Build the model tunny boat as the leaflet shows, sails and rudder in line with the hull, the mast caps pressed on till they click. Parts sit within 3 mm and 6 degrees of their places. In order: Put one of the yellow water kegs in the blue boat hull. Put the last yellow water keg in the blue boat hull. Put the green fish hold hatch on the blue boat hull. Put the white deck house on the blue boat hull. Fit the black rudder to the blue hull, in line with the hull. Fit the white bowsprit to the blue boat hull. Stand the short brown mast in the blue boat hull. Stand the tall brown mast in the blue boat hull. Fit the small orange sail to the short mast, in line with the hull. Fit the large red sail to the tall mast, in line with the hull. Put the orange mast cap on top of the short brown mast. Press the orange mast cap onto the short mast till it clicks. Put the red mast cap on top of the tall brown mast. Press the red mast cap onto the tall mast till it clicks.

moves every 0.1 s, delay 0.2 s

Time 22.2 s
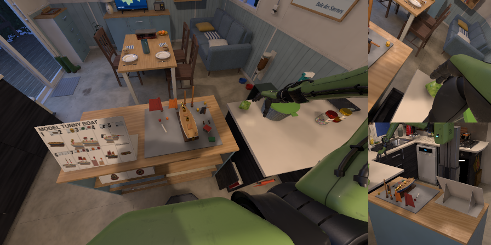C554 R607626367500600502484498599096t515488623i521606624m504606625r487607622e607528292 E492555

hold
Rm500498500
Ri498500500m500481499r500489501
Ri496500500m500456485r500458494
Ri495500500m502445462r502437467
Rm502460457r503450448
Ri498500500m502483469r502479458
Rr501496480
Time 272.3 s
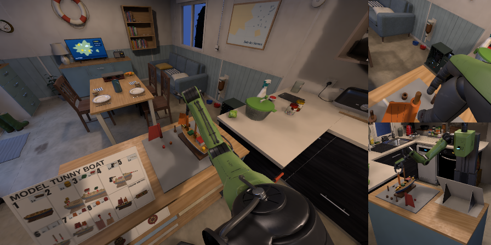C540 R509607405480596520553494585018t515524625i515570626m506543573r490540566e538606323 E466540

R494483506500490494500t499505500i500493500
R489486509501487493500t499505500i500493500
R486489511503484492500t500505499i501494499
R485494511504483492500t500506499m500500501
R485498510505484492500i501494498m501500500
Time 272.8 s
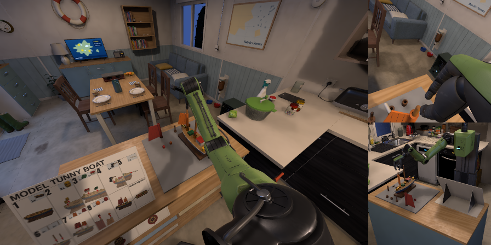C540 R506598408487598517536489593003t515533625i516558626m506543574r490540566e534600328 E466540

R486501510505484491500t500502500i499500500
R487504511505484490500t500502499i500497499
R489507511504485489500t501509497i501492497m500500498r500500498
R491510510504485489500t500501500i500499500m499500500r500499500
R493512509505486488500t501505499i501496499m500500499r500500499
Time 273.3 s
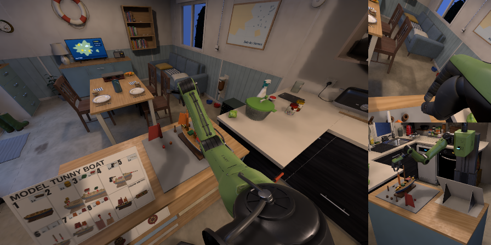C540 R500598414498597522505478597000t515538623i516553624m507543574r490540566e529600328 E466540

R493514508504486488500t501511496i502490496m500500497r500500497
R494516507504487488500t500498501i499504501m500500501r500500501
R495519506503488489500
R497524502501491491500i499504501
R499526498499494493500
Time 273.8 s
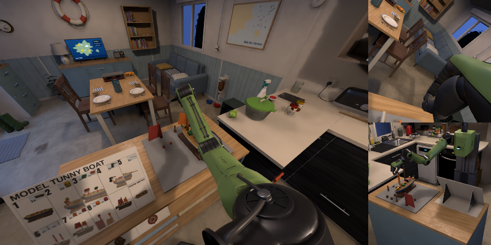C540 R497605418512595530475473593000t515540624i517553625m506543572r490540564e527602327 E466540

R499520493499496495500
R499511490500496497500
R497503490501496497500
R496501492500496496500
R495500495499496496500
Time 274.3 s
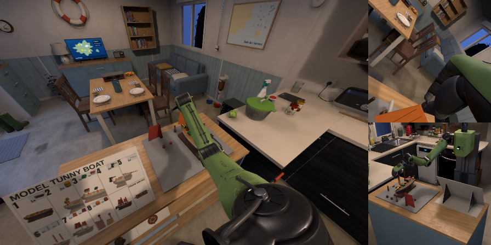C540 R497614416519593531464477590000t515538624i516556625m506543574r490540566e528607323 E466540

R496501496498496496500
R496500496498496496500
R496499496498496496500
R497498496498496496500
R497498496498496495500
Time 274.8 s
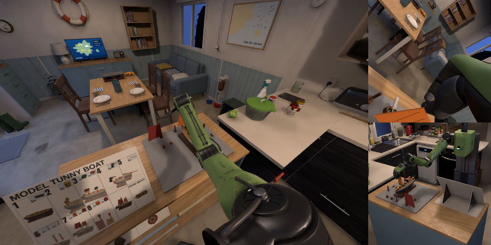C540 R495615414523592531455482588000t515538624i516556625m506543574r490540566e527608322 E466540

R497499495499496496500
R497500494499496496500
R498501494499496496500
R498500495499496495500
R499501494499496495500
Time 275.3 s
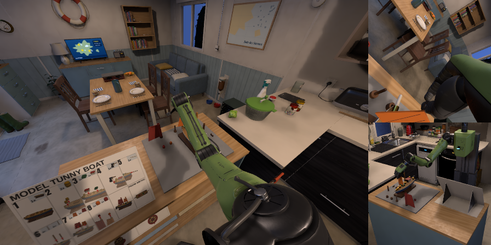C540 R494614411528591531448488585000t515538624i516556625m506543574r490540566e525608322 E466540

R499501494499496495500
R499500494499496496500
R499499494500496496500
R500499494500496495500
R500500494499496495500
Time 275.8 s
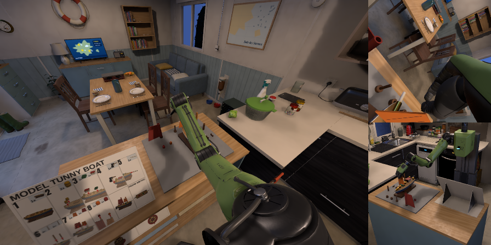C540 R493614408533589532441493580000t515538624i516556625m506543574r490540566e524608321 E466540

R500500494499496495500
R501500494500496495500
R502500494500496496500
R502500494500496496500
R502500493500496495500
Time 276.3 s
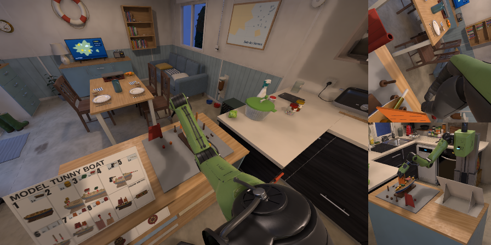C540 R494614405538586534434499576000t515538624i516556625m506543574r490540566e524610320 E466540

R502500493499496495500
R502500494499496495500
R502500495500496495500
R503501495500496496500
R504501496499497495500
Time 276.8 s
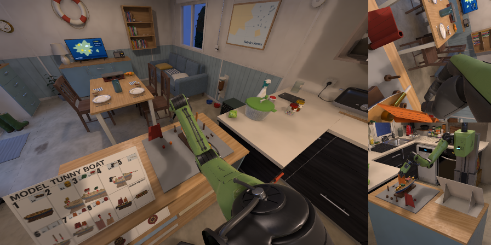C540 R495614402542583536429505571000t515538624i516556625m506543574r490540566e525611319 E466540

R504501496499497495500
R503500497499496495500
R503500496499496495500
R503499497499497495500
R504499497499497495500
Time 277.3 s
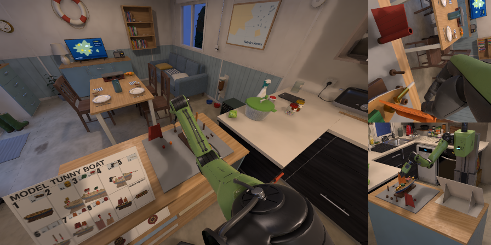C540 R497614400547580538425512565000t515538624i516556625m506543574r490540566e526612318 E466540

R503499497499497495500
R503500497498496495500
R503501497498497495500
R503501497498497495500
R504501497499497495500
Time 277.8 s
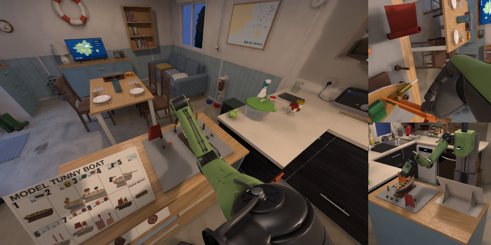C540 R499614399551577540423520560000t515538624i516556625m506543574r490540566e526612318 E466540

R504500498499496495500
R503500498498496495500
R503499498498497496500
R503499498498497496500
R504499499498497495500
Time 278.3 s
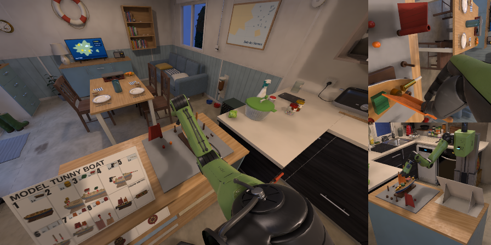C540 R500614398554573541421529554000t515538624i516556625m506543574r490540566e526612318 E466540

R504500499497497495500
R504500499497497495500
R504500500497497495500
R504500500498497496500
R504500500498497496500
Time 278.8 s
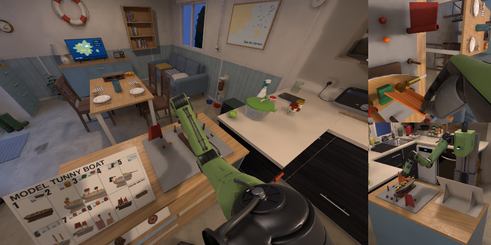C540 R503614397558571541421537548000t515538624i516556625m506543574r490540566e526611319 E466540

R504501500497497496500
R504500501496497495500
R504500501496497495500
R504500501497497496500
hold
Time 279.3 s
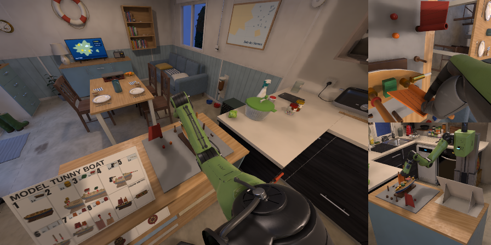C540 R505614398561568540422546542000t515538624i516556625m506543574r490540566e526610320 E466540

R501500500
hold
hold
hold
R501500500499499499500
R502499500498498498500
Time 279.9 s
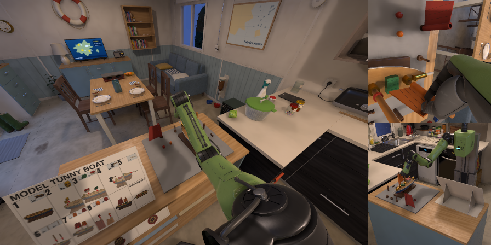C540 R506614398562567540422549539000t515538624i516556625m506543574r490540566e526609321 E466540

R502499500
hold
hold
hold
R496497497501499500500
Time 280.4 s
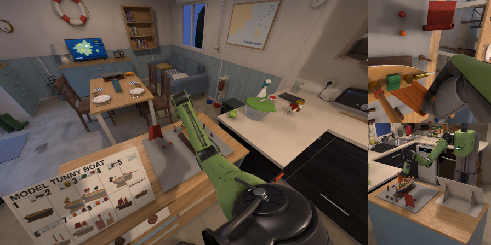C540 R506614398563567540423551537000t515538624i516556625m506543574r490540566e525608322 E466540

R493494494503497501500
R492493493504497502500
R493494494504498502500
R496496497
hold
R500500500
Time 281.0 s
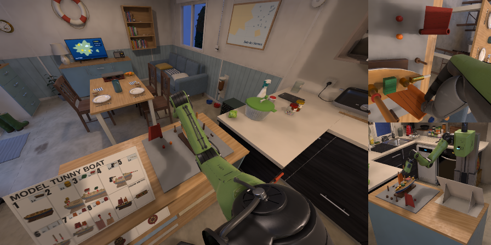C540 R504611396560566545420548537000t515538624i516556625m506543574r490540566e525610320 E466540

hold
Rt500495500i499505500
R498502500501502502500t500487500i499513500
R496505501502505505500t500482500i499518500
R493509503502509509500
R491512504503512512500t500492500
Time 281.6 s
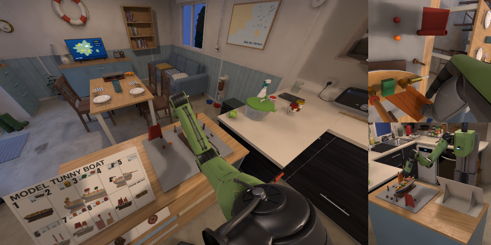C540 R503612396559567545420545539009t515530624i515564625m506543574r490540566e525610320 E466540

R490513503503513514500
R490512502503513514500i500501500
R489510502503513514500
R489511503502512514500
R488511503502512514500
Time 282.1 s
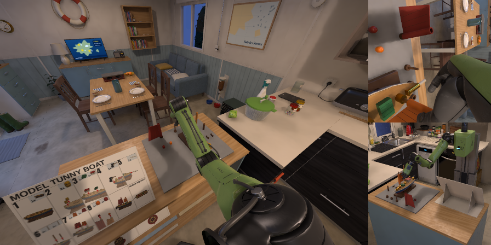C540 R498618397552577536422525558026t515519624i515575625m506543574r490540566e525613318 E466540

R488511504502512515500
R488511504502513515500
R489511504502512515500
R489511503502512515500
R489510503502512516500
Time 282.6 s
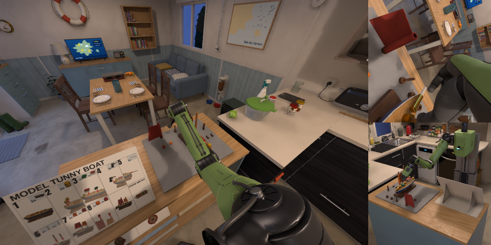C540 R492624398538588529434504575026t515519624i515575625m506543574r490540566e525615315 E466540

R489509503501512516500
R489509503501511515500
R489509503501511515500
R489509502501511516500
R489508503501511516500
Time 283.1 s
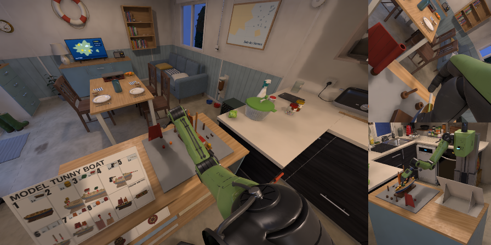C540 R486629400518595525452486587026t515519624i515575625m506543574r490540566e525617313 E466540

R489508503500511516500
R489507503500511516500
R490507502500510516500
R491507502500510516500
R491507502500510517500
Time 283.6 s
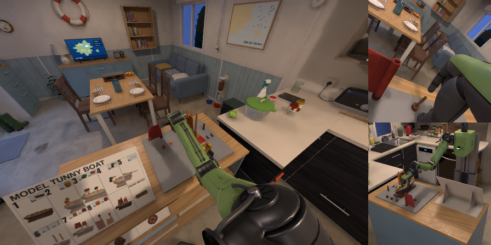C540 R480634402494597524476475594026t515519624i515575625m506543574r490540566e525619311 E466540

R491506503499510517500
R491506502499510517500
R491505502499509517500
R491506501499509517500
R492505501498509517500
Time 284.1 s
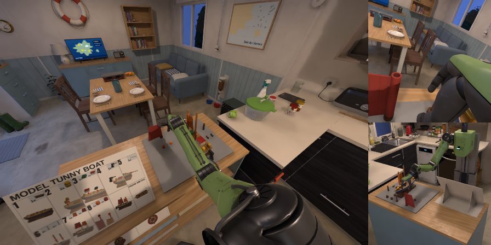C540 R474637403470592526501473596026t515519624i515575625m506543574r490540566e525621308 E466540

R493505501498509517500
R494504501498509517500
R494504500498509517500
R494504500498508517500
R494504500498507516500
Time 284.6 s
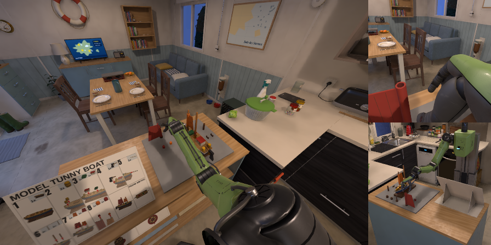C540 R470639403448580530524480595026t515519624i515575625m506543574r490540566e525623305 E466540

R496503500498506512500
R498502500499504508500
R499501501500502504500
hold
R499499500
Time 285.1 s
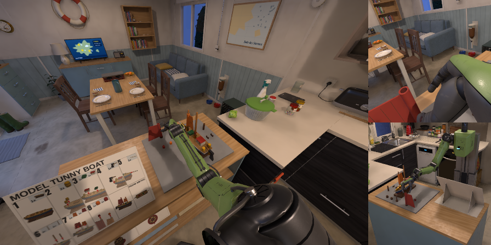C540 R467641404435568534538490592026t515519624i515575625m506543574r490540566e526625303 E466540

R499499499500500500500
R499500500
R494504504500499500500
R488508509500498499500t500505500i500496500
R484511510500498499500
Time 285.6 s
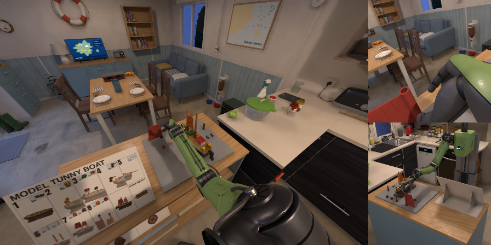C540 R467641404435568534538490592026t515519624i515575625m506543574r490540566e525625303 E466540

R483511510500498500500t500501500i500499500
R485511507500498500500t500505499i500495499m500500499r500500499
R489508506500498500500t500501500i500498500m500501500r500501500
R494505503t500506499i500495499r500500499
Rt501511498i501490498m500500497r500500497
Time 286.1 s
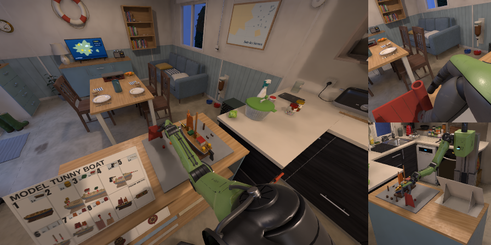C540 R459646408434568531534490594018t515524624i515570625m506543573r490540566e518621307 E466540

Rt500498500i500501500m500500501r500500501
Rt500495501
Rr500500502
hold
R501500500
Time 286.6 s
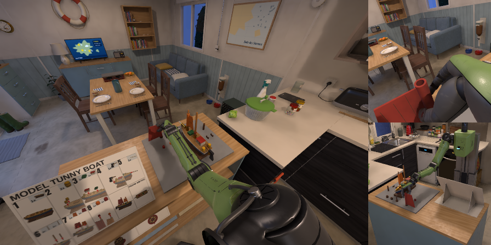C540 R458647409434568531533490594017t515525624i516569625m506544574r490540566e517620308 E466540

R502500500
R502500499
R501500499500500500500
hold
Rt500505500i500498501
Rt500506500i500497501
Ri500496500
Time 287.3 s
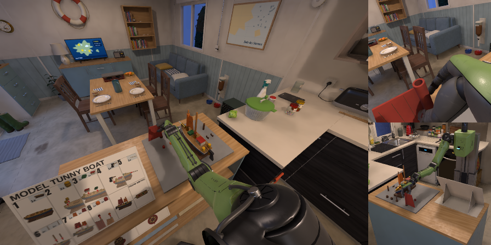C540 R458647409434568531533490594019t515524624i515570625m506544574r490540566e517621307 E466540

Rt500505500i500494500
Rt500504500i500494500
Rt500504500i500495500
Rt500504500i500496500
Rt500503499i500495499m500500499
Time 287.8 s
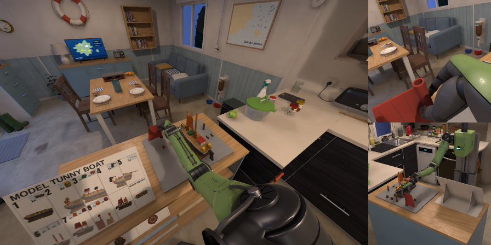C540 R458647409434568531533490594008t515531625i516564626m506544574r490540566e517621307 E466540

Rt500507497i501490497m500500497r500500498
Rt501510497i502488496r500500497
Rt501511497m500500497r500500497
Ri502489497m500500497r500500497
Rt501512497m500500497r500500497
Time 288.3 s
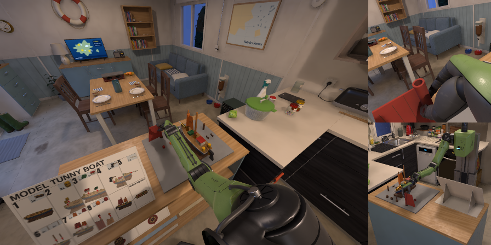C540 R458647409434568531534490594006t515532624i515561626m506544572r490540564e517621307 E466540

Rm500500497r500500497
hold
R500499500t502513496i502486495m500500497r500501497
R500492501t502516495i502483494m500500497
R500485501t502517494i503482493m500500497r500501498
R500479501500501500500i503483494m500500497r500501498
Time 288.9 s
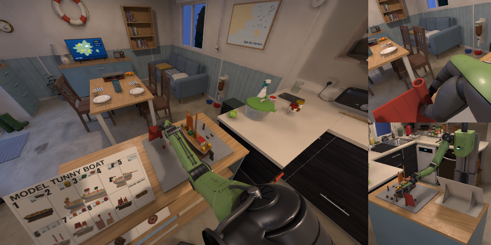C540 R458647409434568531534490594005t515533624i516562626m507544567r490541559e517621307 E466540

R501478500m500501498
R501475500m500501498r500501499
R502475500500501500500
R507475500499502500500
R513476499498504499500
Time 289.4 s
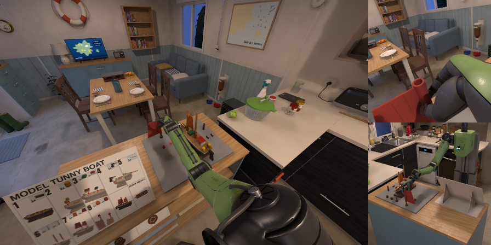C540 R459637409434568532535490593005t515533624i516561626m507545563r490542556e517620309 E466540

R521472496496506499500
R526466493494508499500
R530461488494510500500
R531460485494510500500
R534462483495511499500
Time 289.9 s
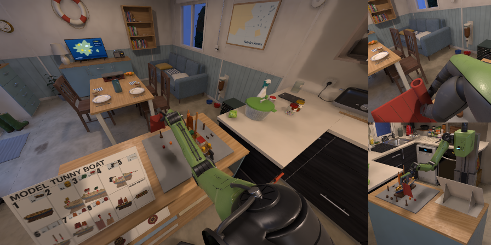C540 R467623407438571534543495590005t515533624i516561625m507545562r490543556e522618311 E466540

R535463484497511499500
R536464484499511500500
R536463485500511500500
R535462487501511500500
R533462489503510500500
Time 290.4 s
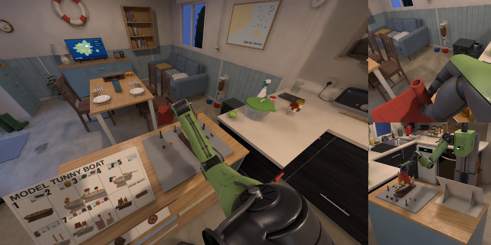C540 R485603400445573540559500581005t515533624i516561625m507545562r490543556e531615315 E466540

R534464490504511501500
R536465489505511501500
R537466487505512500500
R499501500500500500500t499495503i499505503m500498512r500498510
R483515506t499497503i499503503
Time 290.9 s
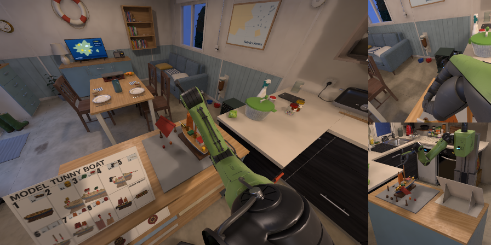C540 R503584394453569555574497567000t516542622i517552623m507545562r490543556e543609321 E466540

Rt499499502i499501502
Rt500503500i500496500
hold
Rt501509497i502491496m500500498r500500498
Rt502515495i503485494m500500497r500500497 B500500505
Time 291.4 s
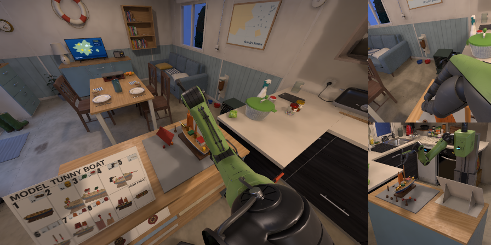C540 R503584394453570555574497567000t515540624i516554626m507543574r490541566e543609320 E466540

Rt502517494i503483493m500500497r500500497 B500500518
Rt502516494m500500497r500500497 B500500536
R498500500m500500497r500500497 B500500552
R497500500500499500500m500500497r500500497 B500500563
Rt502516494m500500497r500500497 B500500570
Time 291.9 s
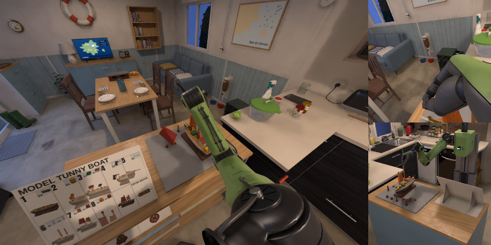C540 R502584394453569554574497568000t515543624i519552625m507543571r490541562e542609320 E466540

Rm500500497r500501497 B500500573
Rm500500497r500501497 B500500572
Rm500500497 B500500565
R500499499500500500500i501483492m500501498r500501498 B500500555
R501499499m500501498 B500500541
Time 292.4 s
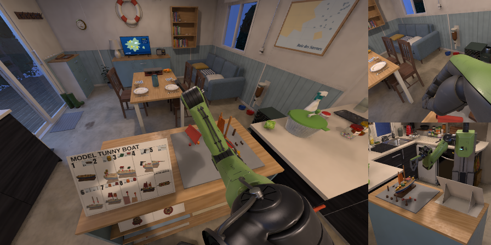C540 R502584394453569554573497568000t515543624i519552626m507543566r490542557e542609320 E466540

Rm500501499r500501499 B500500525
R502500500i503483493m500501499
R502500500500500500500
Ri503483493
hold
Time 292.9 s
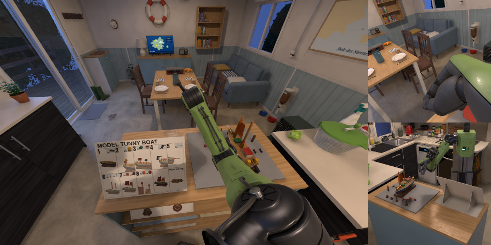C540 R502584394453570554573497568000t514543624i517552625m507545563r490543555e542609320 E466540

Rt503517493
hold
hold
R500502501499498497500
R500505502499496493500t502509496i500489495m500500502r500500502
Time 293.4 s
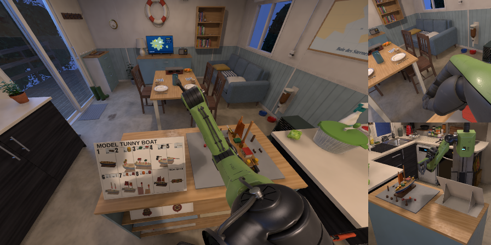C540 R502584394453570554573497568000t514543624i518551626m507545563r490543555e542609321 E466540

R500509504498494490500t501493500i498506500m500499506r500499505
R501512504497492487500t501478501i498520500m500497508r500496507
R501513504496491485500t500477501i498522501m500499508r500497507
R502514504496490484500t500483500i499518500m500498504r500499506
R502514503496490484500m500500502
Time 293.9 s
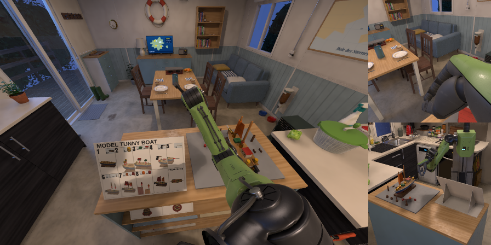C540 R503588395459577548567489574000t515535624i516557625m507543568r490541560e542609320 E466540

R502514503496489484500m499501502
R503513503497489485500
R503513503497490485500m500501501
R503514503496490485500
R502515503496489485500
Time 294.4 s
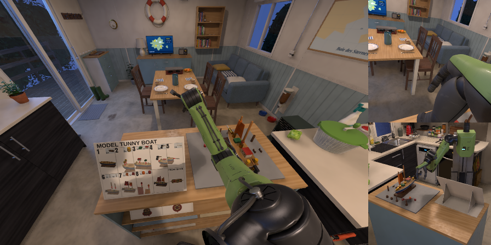C540 R504595397474590536547479586026t515519624i515575625m506543574r490540566e541609320 E466540

R502515502496489486500
R503515502496489486500
R504514502496489486500
R504514502496488485500
R504514502495488486500
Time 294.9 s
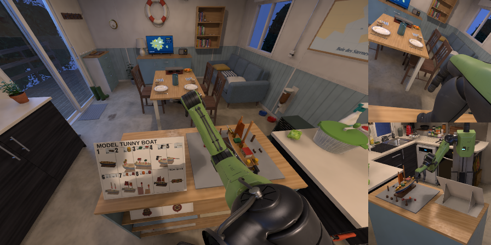C540 R507603398493596526523476594027t515518624i515576625m506544574r490540566e541610320 E466540

R505514503495489486500
R505512503496488486500
R505511502496488486500
R505512502496488486500
R505512502496488487500
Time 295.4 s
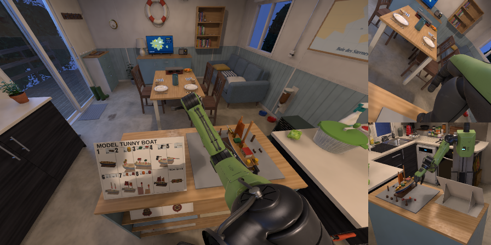C540 R510610399513597519497481598027t515518624i515576625m506544574r490540566e540611319 E466540

R505512503495488487500
R506512503495488487500
R506513504495487487500
R506513503496487487500
R507512502496487487500
